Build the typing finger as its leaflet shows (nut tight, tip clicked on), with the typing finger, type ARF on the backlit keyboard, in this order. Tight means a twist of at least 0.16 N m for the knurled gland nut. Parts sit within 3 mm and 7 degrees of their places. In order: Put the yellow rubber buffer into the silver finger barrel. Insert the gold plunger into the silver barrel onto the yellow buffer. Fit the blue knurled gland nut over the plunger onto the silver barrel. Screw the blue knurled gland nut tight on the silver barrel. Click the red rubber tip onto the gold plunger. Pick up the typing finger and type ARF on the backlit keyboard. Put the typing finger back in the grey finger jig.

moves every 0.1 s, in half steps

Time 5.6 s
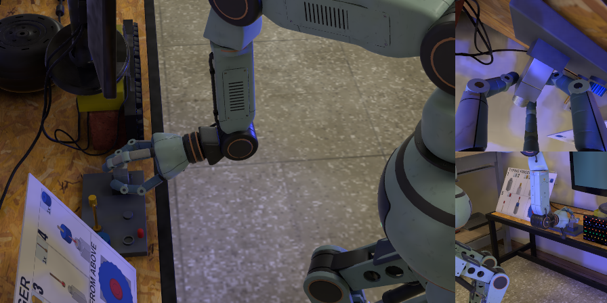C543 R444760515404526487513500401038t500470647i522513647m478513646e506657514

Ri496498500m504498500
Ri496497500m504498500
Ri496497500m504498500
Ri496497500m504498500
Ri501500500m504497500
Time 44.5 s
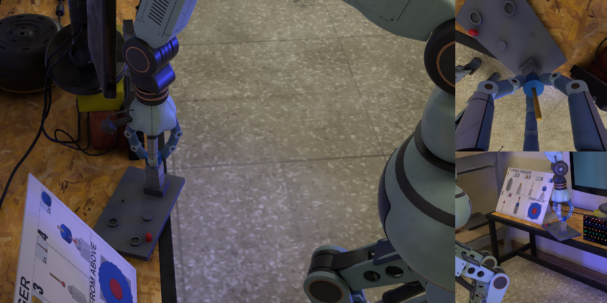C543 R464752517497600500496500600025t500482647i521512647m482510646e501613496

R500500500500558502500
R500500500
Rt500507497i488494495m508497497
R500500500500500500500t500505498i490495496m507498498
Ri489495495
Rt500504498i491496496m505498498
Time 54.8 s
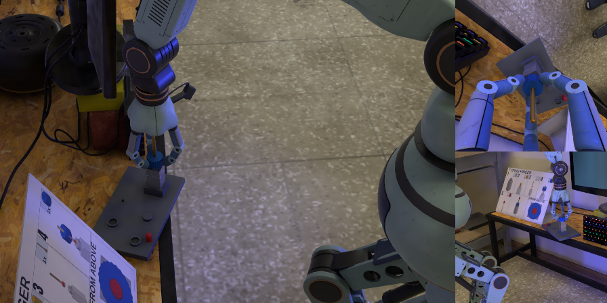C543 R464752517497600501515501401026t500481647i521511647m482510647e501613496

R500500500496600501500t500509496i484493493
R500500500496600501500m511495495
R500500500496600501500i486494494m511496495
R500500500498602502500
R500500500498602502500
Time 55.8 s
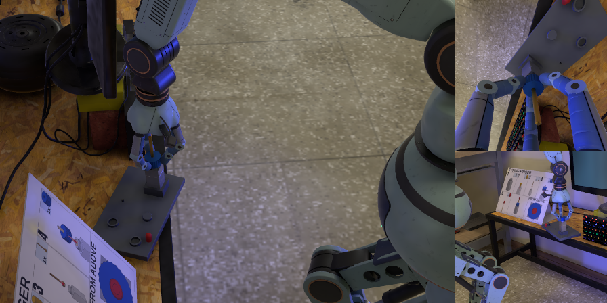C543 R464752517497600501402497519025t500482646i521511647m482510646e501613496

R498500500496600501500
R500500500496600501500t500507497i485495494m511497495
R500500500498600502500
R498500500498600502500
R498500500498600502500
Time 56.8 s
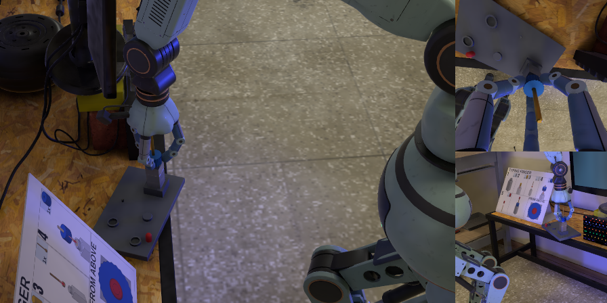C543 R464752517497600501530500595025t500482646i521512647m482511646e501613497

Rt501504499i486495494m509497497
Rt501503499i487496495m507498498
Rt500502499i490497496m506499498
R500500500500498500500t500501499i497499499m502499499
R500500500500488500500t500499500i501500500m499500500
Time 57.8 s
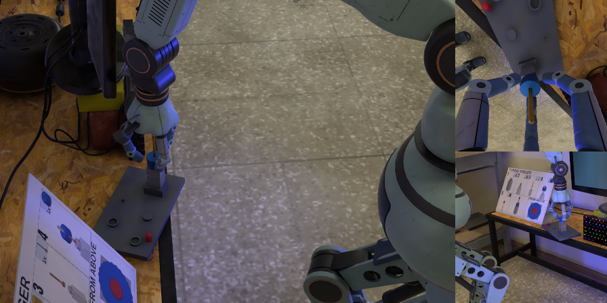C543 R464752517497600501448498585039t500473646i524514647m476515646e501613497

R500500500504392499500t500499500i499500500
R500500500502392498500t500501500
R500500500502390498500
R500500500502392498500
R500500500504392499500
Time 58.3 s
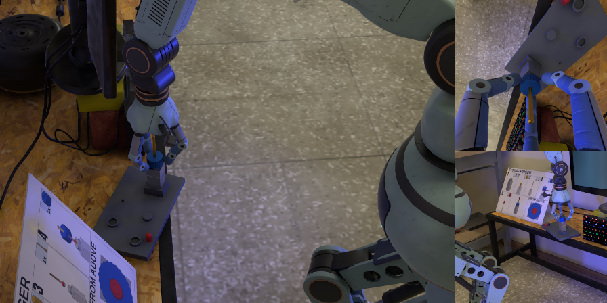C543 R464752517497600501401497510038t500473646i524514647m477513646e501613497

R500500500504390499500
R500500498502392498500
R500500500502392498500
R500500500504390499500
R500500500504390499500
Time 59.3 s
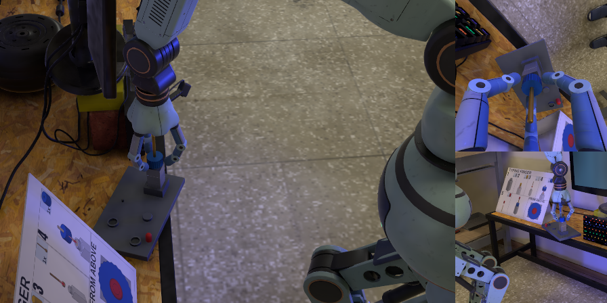C543 R464752517497600501547502412038t500473646i524514647m477513646e501613497

R500500500502436498500
hold
R500500500500496500500
hold
hold
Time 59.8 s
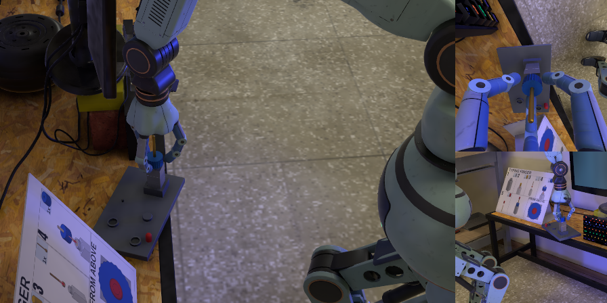C543 R464752517497600501564503423038t500473646i524514647m477513646e501613496

R500500500500504500500t500504500i495497499m504498500
R500500500500506500500i495497499
R500500500500506500500t500504500i496497500m504498500
R500500500500512500500t500504500i501500500m504498500
R500500500498544500500t500504500i501501500m504498500
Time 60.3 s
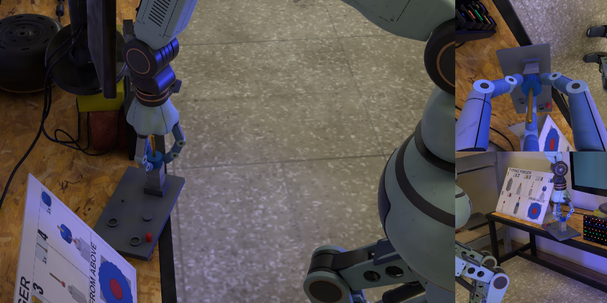C543 R464752517497600501555502416029t500478646i521512647m481511647e501613496

R500500500498580502500t500499500m504497500
R500500500498600502500t500501499i494497498m502498498
R500500500496606501500t500505498i489494496m506496497
R500500500496608501500t500510496i487492494m508495495
R500500500496610501500i489494496m509495496
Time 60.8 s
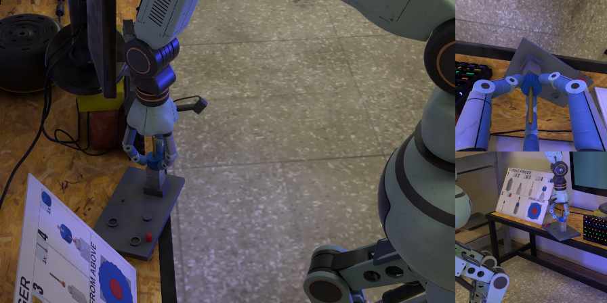C543 R464752517497600501463499407026t500479646i519510646m483511646e501613497

R500500500498608502500t500508497m509494496
R500500500498610502500
R498500500496610501500i489495495
R498500500496610501500
R500500500496608501500
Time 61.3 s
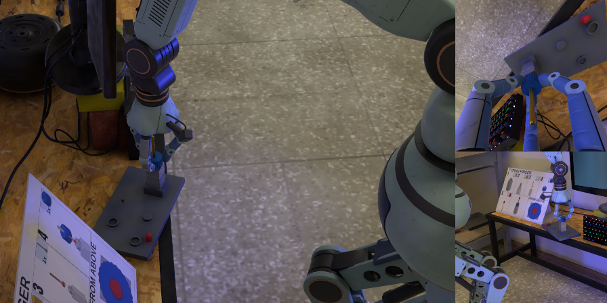C543 R464752517497600501401497484026t500479646i519510646m483511646e501613496

R500500500496608501500
R500500500496610501500
R498500500498610502500m508493496
R498500500498610502500
R498500500496608501500
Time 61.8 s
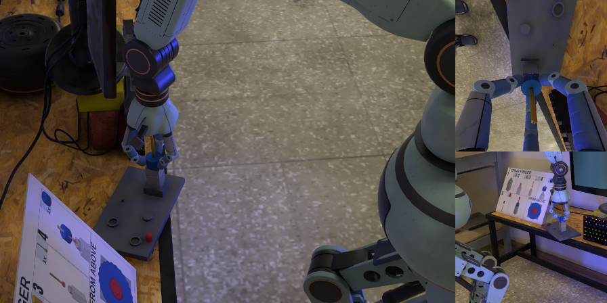C543 R464752517497600501436498577026t500479646i519510646m483510646e501613496

R500500500495610503500
R500500500498610502500
R500500500498610502500
R498500500498600502500t500507497i491497496m506494496
R498500500498564502500t500506498i491499497m503492497
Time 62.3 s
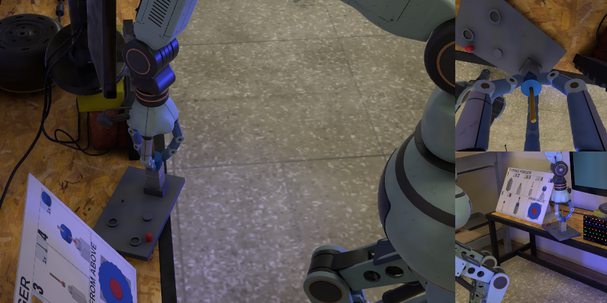C543 R464752517497600501526500597026t500478646i519507646m484514646e501613496

Ri490500497m503489497
Rt500508497i490501497m506486495
R500500500m506485495
hold
Rm506485495
Rt500509496i493498497
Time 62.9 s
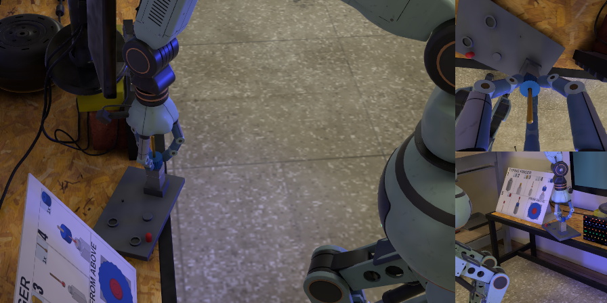C543 R464752517497600501530500595026t500478646i516510645m482513646e501613497

hold
Rt500507497i495498498m507491496
R500500498500500500500t500503499i498499499m502496499
R500500498500492500500t500499500i501501500m499500500
R500500500502460500500t500497500i502502500m497501500
R500502500502422498500t500496500i503502500m496501500
R500502500502402498500m497501500
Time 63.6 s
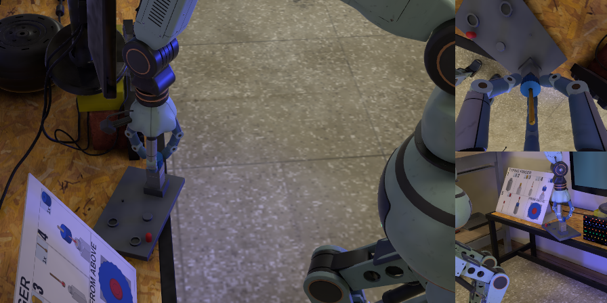C543 R464752517497600501490499599032t500474646i519512646m480514646e501613496

R500500500502398498500i503501500
R500500500504396499500i503501501m498500500
R498500500504400499500
R500500500502436500500i502500501m499499500
R500500500500476500500m499499500
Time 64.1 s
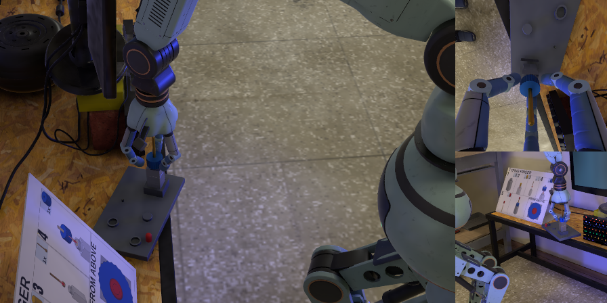C543 R464752517497600501423497564036t500473647i522513647m477514646e501613496

Ri501500500
hold
R500500500500500500500t500505500i496497500m504498500
hold
Rt500505500m504497500
Rt500499500i495498500m504497500
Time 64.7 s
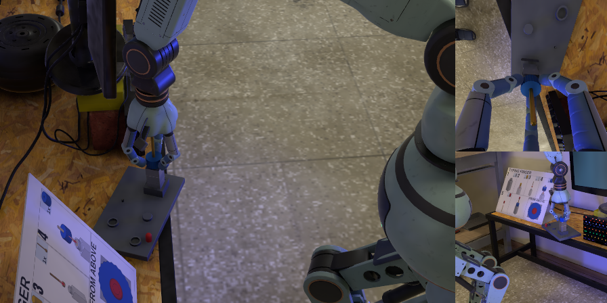C543 R464752517497600501423497563029t500477647i519511647m480512647e501613496

Rt500501500i499500500m500499500
Rt500509496i490494495m510494495
Rt500519491i480489488m521489488
Rt500525487i472484481m528484481
Ri474484482
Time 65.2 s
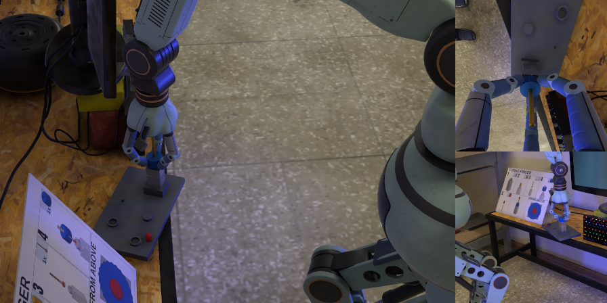C543 R464753517497600501423497563025t500479646i517510646m482512646e501613496

Rt500518492i480488488m521486487
Rt500516493i483490490m519487489
Ri482490490
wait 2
R500498500500502500500
R500498500500504500500
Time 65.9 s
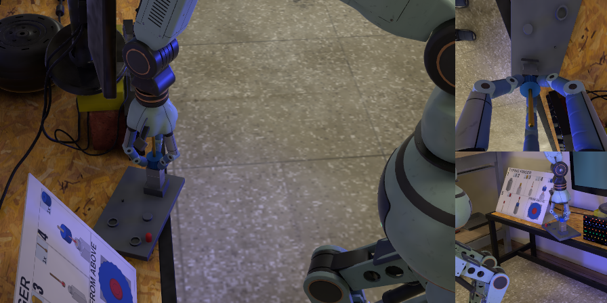C543 R464753517497600501423497564025t500479646i516509646m482512646e501613496

R500498500500508500500
R500500500500512500500
R500500500500514500500i482490490m519486489
R500498500500516500500
R500498500500516500500
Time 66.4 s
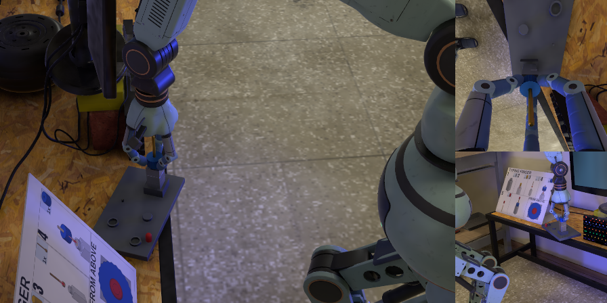C543 R464753517497600501431497572025t500478646i517509646m482512646e501613496

R500498500500518502500t500519491i479489488m520484487
R500498500498518502500t500521489i476488485m522482485
R500498500498516500500t500524487i473487482m523480482
R500498500500514500500t500523488m523479483
R498498500500510500500i472488483
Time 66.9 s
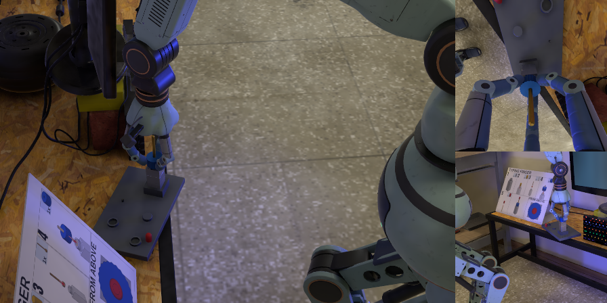C543 R464753517497600501442498582024t500479646i518507646m484513646e501613497

R498498500500508500500i472489483m522478482
R500498500500506500500
R500498500500506500500
R500498500500506500500
R500500500500506502500
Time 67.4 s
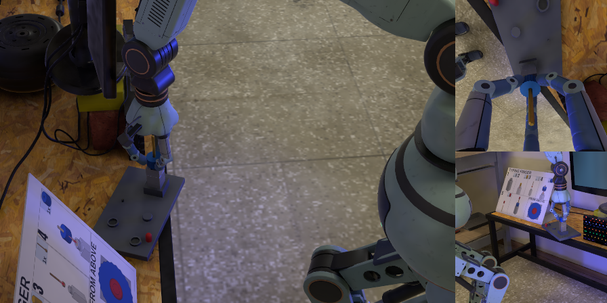C543 R464753517497600501447498585024t500479646i517507646m483511646e501613496

R500500500500508502500i472491483m523479482
R500498500500508500500
R498498500500506500500
R498500500500506500500i471492483m522478483
R500500500500508500500
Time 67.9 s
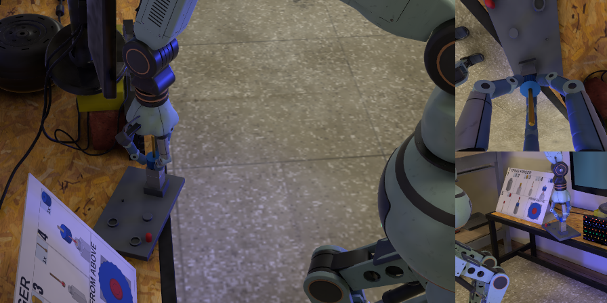C543 R464753517497600501451498587024t500479646i517507646m483511646e501613497

R500498500500508500500
R500498500500508500500
R500500500500506500500
R500500500500506500500
R500500500500500500500
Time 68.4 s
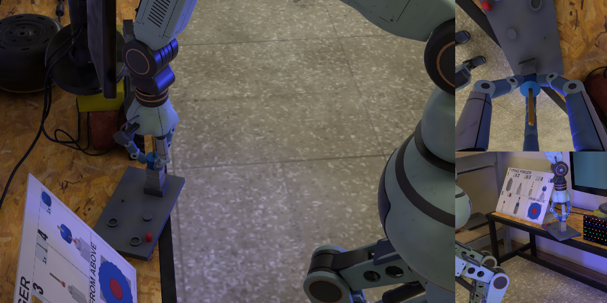C543 R464753517497600501456498590024t500479646i517508646m482510646e501613496

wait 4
Rt500513494i484494492m514489492
Rt500501500i498499500m502499500
R500498500t500498500i502501500m498501500
Rt500496500i503502500m497501500
R500500500500500500500m497501499
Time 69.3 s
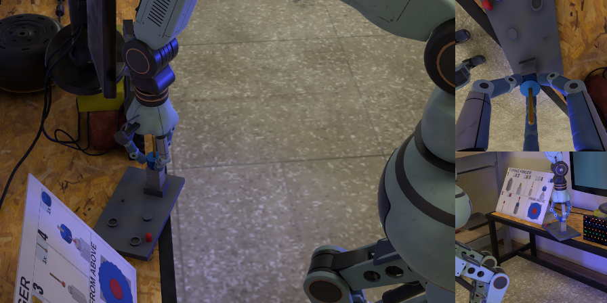C543 R464752517497600501455498589029t500476646i519509646m480512646e501613496

hold
Ri503502500
Rt500499500i503503500m499501501
Rm499501501
Rm499501501
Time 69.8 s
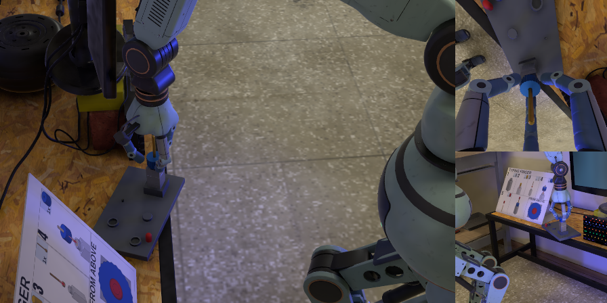C543 R464752517497600501455498589036t500474646i523512646m477513646e501613496

R500490500
R500472500i500501500
R500450500t500499500
R500430498
R505426487500488500500
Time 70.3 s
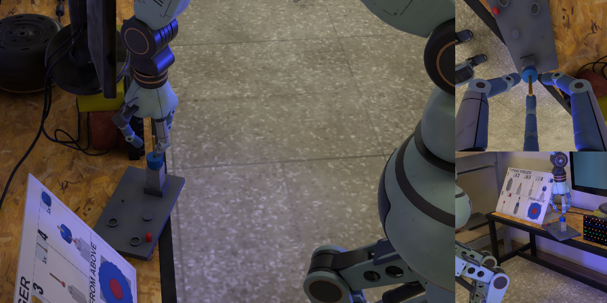C543 R464742517497600501455498589037t500473646i523513646m477513647e504605495

R512442466500466498500
R515470448498448498500
R515500442498438498500
R506524444500436498500
R497540448500436498500
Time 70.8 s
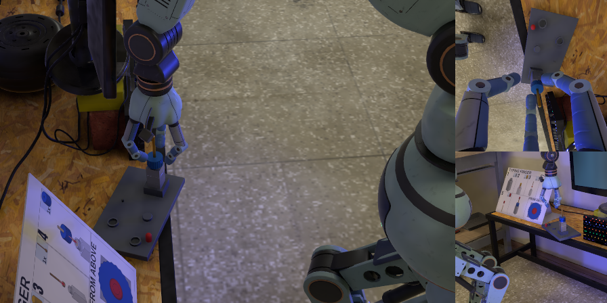C543 R467738502498600500416498554037t500473646i523513646m477513647e506597488

R492548453500436498500
R490552453500436498500
R490554453500436500500
R489552455500438500500
R489552455500438500500
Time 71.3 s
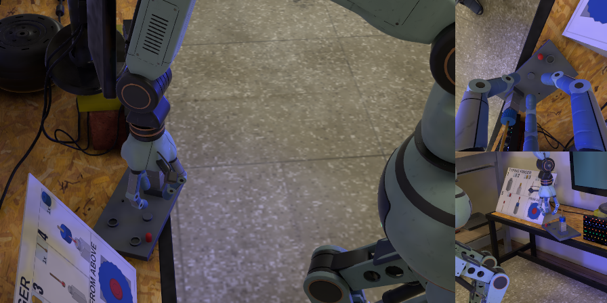C543 R464752490500600500400500496037t500473646i523513646m477513647e498608482

R489548457500442500500
R491544465500452500500
R496540481500472500500
R498528491500488500500
R498512498
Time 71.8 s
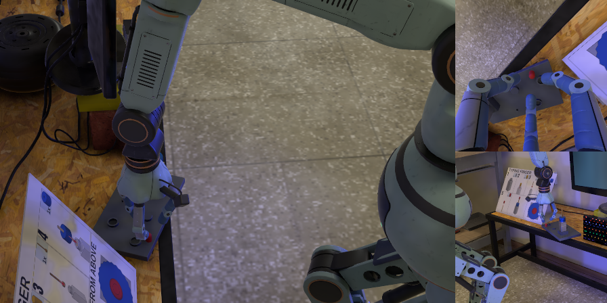C543 R463762483500600500406500466037t500473646i523513646m477513647e493618478

hold
hold
R502502500t500504500i497498500m504498500
R502508498
R502510498t500504500m504498500
R502510500t500504500i497498500m504498500
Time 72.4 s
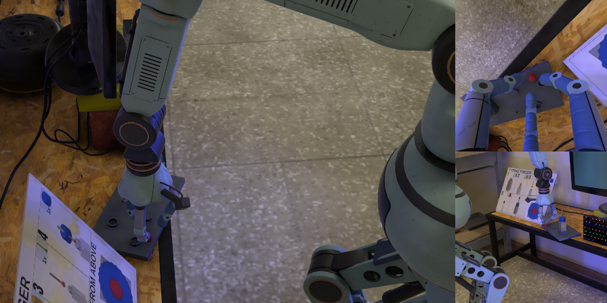C543 R463763483500600500406500466030t500477646i521512646m480511647e493619478

R500510500t500504500i497498500
R500512500t500502499i497498499m504497498
R500512500t500501500i499500500m501499500
R500512500t500504499i495497498m506496498
R500510500t500509496i488494494m512493494
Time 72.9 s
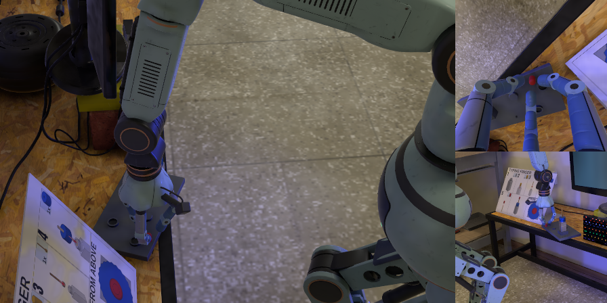C543 R463766483500600500406500466023t500480646i518510646m484509646e492622478

R500510500t500500501i500500501m499501501
R500512500m495503502
R500512500
R500512500
R500510500
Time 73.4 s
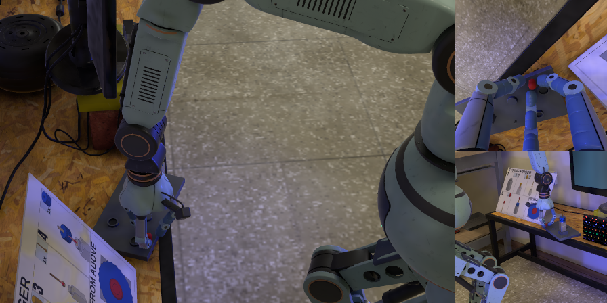C543 R463770483500600500406500466021t500481647i517510646m484509646e491625478

R500510500
R500508500
R500500500
hold
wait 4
Rt500504500i497499500m502499500
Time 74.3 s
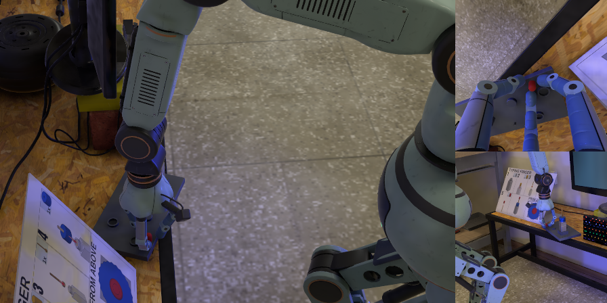C543 R463770483500600500406500466022t500481647i517510646m484509646e491626478

Rt500505500i496498500m504498500
Rt500505500
Rt500505500i496498500m504498500
Rt500501500i496498500m504498500
Ri496498500m504498500
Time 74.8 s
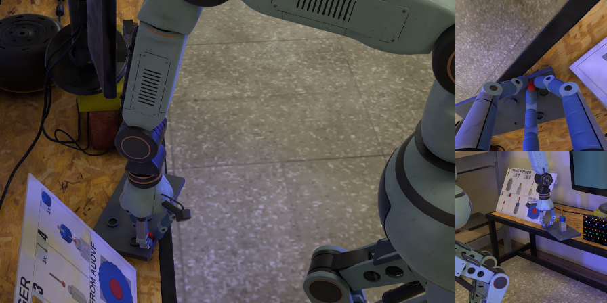C543 R463770483500600500406500466011t500486647i512507647m489507646e491626478

Ri496497500m504498500
Rt500502499i500499500m501500500
Rt500507497i495498497m505498497
Rt500511495i490495494m509495494
R500500500t500513494i487493492m513493492
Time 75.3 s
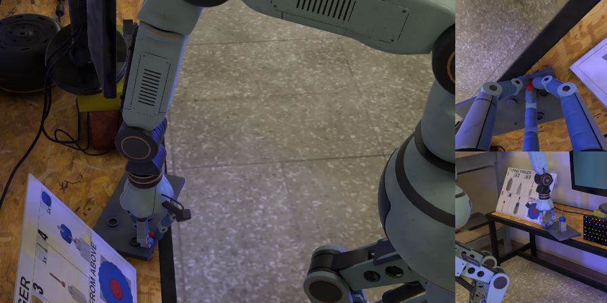C543 R463771483500600500406500466007t500487647i510505646m491505646e491626478

R500486502m512493493
R497470503
R501450515
R501436531
R501426543
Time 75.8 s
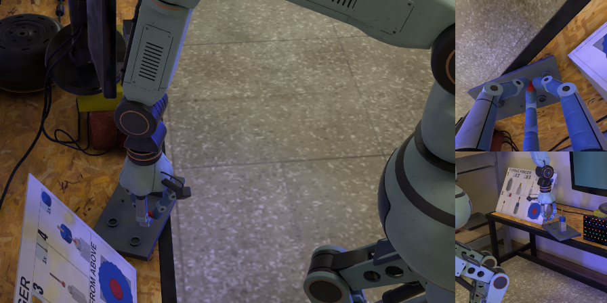C543 R463760487500600500406500466006t500488646i509505646m491505646e494617480

R502422548500500500500
R503422550502500500500
R501424551
R501432560500500500500
R503442570500500502500
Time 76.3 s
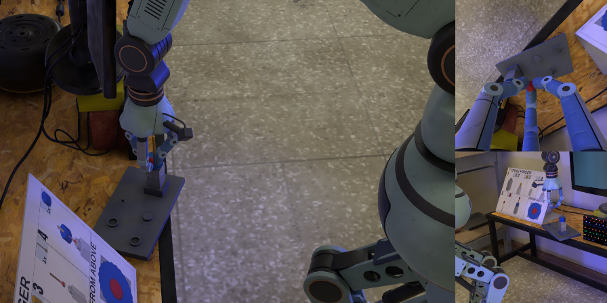C543 R464740501499600500406499466006t500488646i509505646m491505646e503601486

R502454574
R503466572
R503486554502500500500
R501502531
R499506512
